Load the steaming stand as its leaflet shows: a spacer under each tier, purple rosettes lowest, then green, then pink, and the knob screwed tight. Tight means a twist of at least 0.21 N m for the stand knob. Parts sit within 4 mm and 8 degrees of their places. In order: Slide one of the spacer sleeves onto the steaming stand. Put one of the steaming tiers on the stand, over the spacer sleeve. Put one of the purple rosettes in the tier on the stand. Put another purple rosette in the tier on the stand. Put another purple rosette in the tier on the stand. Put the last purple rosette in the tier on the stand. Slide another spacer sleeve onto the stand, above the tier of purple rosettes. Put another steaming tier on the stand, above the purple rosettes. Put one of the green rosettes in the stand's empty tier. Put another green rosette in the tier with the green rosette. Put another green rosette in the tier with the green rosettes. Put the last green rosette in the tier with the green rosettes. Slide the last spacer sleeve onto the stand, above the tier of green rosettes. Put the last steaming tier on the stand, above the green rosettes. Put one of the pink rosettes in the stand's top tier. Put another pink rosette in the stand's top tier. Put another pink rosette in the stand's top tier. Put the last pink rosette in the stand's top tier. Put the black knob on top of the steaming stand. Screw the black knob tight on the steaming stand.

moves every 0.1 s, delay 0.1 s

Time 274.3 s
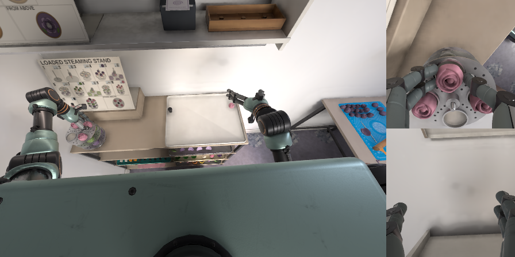C564 R559614352494542590400500494126t500425646i512574647m488574647e585621230 L349661338500600500554500416037t500527645i512473646m488473647e385598267

Lt500503500i500497500m500497500
Lt500503500
Lt500503500i500498500
L501497499m500499500
L502487498
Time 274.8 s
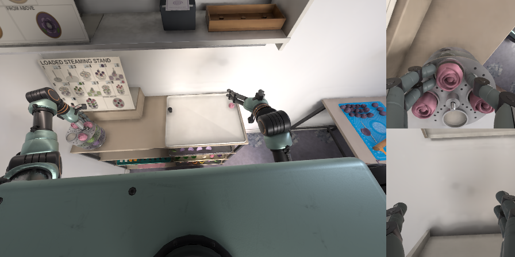C564 R559614352494542590400500494126t500425646i512574647m488574647e585621230 L349661338500600500554500416044t500531645i512470646m488470647e385598267

L504477497i500499500m500499500
L513473490
L524477481
L536487472
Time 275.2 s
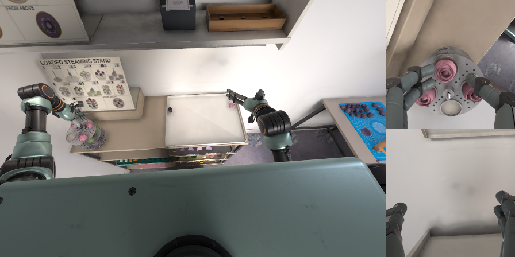C564 R559614352494542590400500494126t500425646i512574647m488574647e585621230 L354652335499600500554501416045t500532645i512469646m488469647e381597259

L542497468
L537502472
L528502480
L515501489
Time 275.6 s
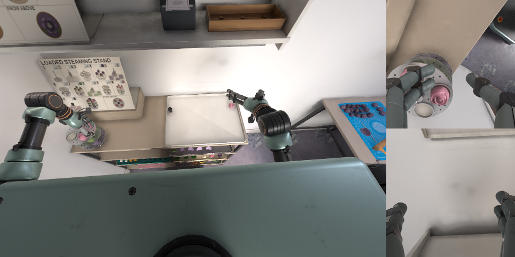C564 R559613352494542590400500494126t500425646i512574647m488574647e585621231 L368652324499600500553501415045t500532645i512469646m488469647e377596245

L506500496
hold
hold
hold
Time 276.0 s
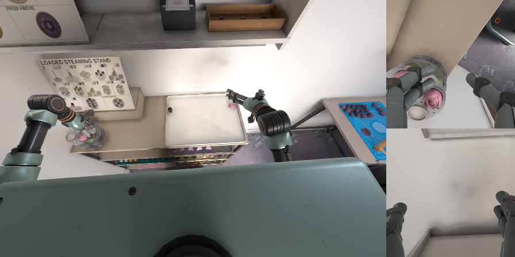C564 R559614352494542590400500494126t500425646i512574647m488574647e585621230 L369652323500600500554500416045t500532645i512469646m488469647e377596244

hold
hold
L500499499
hold
hold
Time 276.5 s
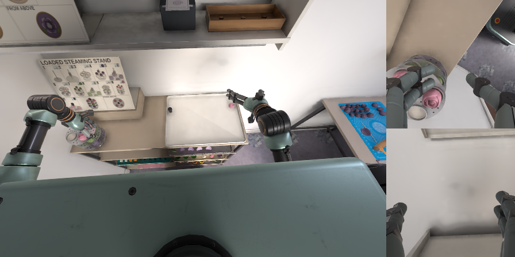C564 R559614352494542590400500494126t500425646i512574647m488574647e585621230 L369652323500600500554500416045t500532645i512469646m488469647e376596244

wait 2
B501496494
B504490484
B507482472
L505497501 B509476462
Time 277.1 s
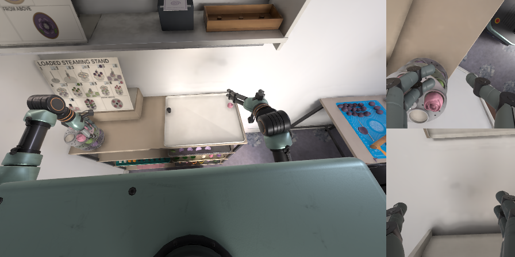C564 R560613353495542591400500494126t500425646i512574647m488574647e588621231 L370653324500600500554500416045t500532645i512469646m488469647e379596247

B511468451
B512463442
B514457433
B515453426
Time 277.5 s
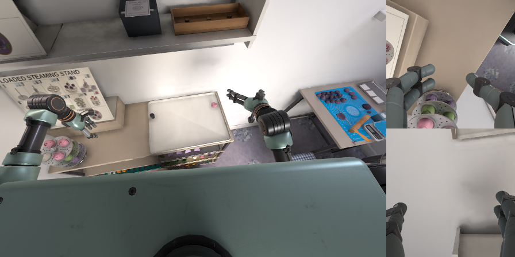C564 R560614352494542590400500494126t500425646i512574647m488574647e589621229 L370652323500600500554500416045t500532645i512469646m488469647e380596248

B516449421
B516448420
B517445415
B516447416
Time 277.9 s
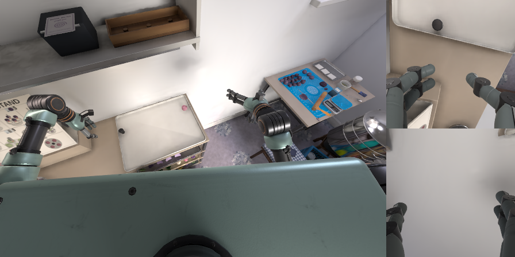C564 R560614352494542590400500494126t500425646i512574647m488574647e589621228 L369652323500600500554500416045t500532645i512469646m488469647e380596248

B516448418
B515451424
B515453427
B513458434
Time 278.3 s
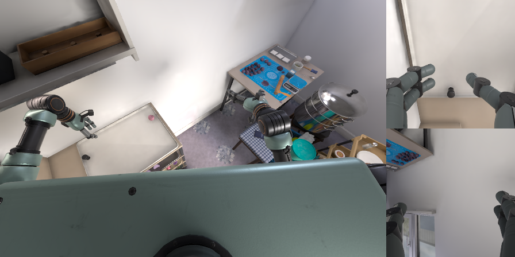C564 R559614352494542590400500494126t500425646i512574647m488574647e588621228 L369652323500600500554500416045t500532645i512469646m488469647e379596247

B511465444
B510471454
B508477463
B506484475
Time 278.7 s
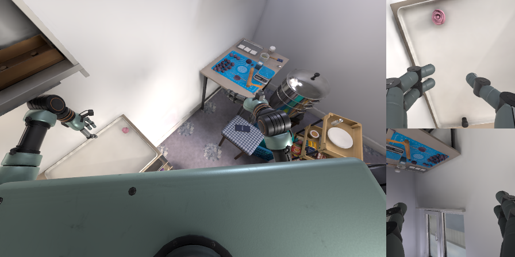C564 R559614352494542590400500494126t500425646i512574647m488574647e584621229 L369652323499600500554500416045t500532645i512469646m488469647e375596243

B503492486
hold
hold
hold
